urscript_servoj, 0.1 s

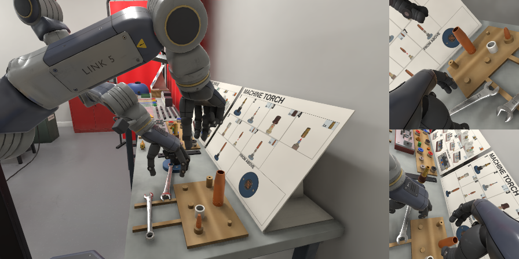R joints 37 36 -28 84 49 -94 -49, 526 -238 183, -1 0 -100, 62 79 0, 47, tips 15 16 125, 24 78 126, 6 78 126, -10 40 66, -22 39 59. L joints -24 32 -42 65 -12 -68 58, 474 -136 43, 3 2 -100, -98 18 -3, 67, tips 15 -6 124, 24 -88 125, 6 -87 125, -10 -40 66, -22 -39 60. Torso joints 754. Base. Camera 432 -605 328, 23 92 -32, 97 -23 4
servoj([0.6463, 0.6358, -0.4885, 1.4683, 0.8511, -1.6346, -0.8583]) # right
rq_move(131) # right
set_thumb([0.015, 0.016, 0.125]) # right
set_index([0.024, 0.078, 0.126]) # right
set_middle([0.006, 0.078, 0.126]) # right
set_ring([-0.010, 0.040, 0.066]) # right
set_little([-0.022, 0.039, 0.059]) # right
servoj([-0.4255, 0.5567, -0.7300, 1.1276, -0.2125, -1.1802, 1.0056]) # left
rq_move(78) # left
set_thumb([0.015, -0.006, 0.124]) # left
set_index([0.024, -0.088, 0.125]) # left
set_middle([0.006, -0.087, 0.125]) # left
set_ring([-0.010, -0.040, 0.066]) # left
set_little([-0.022, -0.039, 0.060]) # left
set_torso([0.754])
set_base([0.000, 0.000, 0.0000])

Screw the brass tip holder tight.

set_little([-0.021, 0.039, 0.059]) # right
servoj([-0.4259, 0.5586, -0.7332, 1.1201, -0.2132, -1.1762, 0.9979]) # left
rq_move(100) # left
set_thumb([0.015, -0.011, 0.124]) # left
set_index([0.024, -0.083, 0.125]) # left
set_middle([0.006, -0.082, 0.125]) # left
set_ring([-0.010, -0.040, 0.067]) # left
set_little([-0.021, -0.039, 0.060]) # left
set_base([0.000, 0.000, -0.0001])
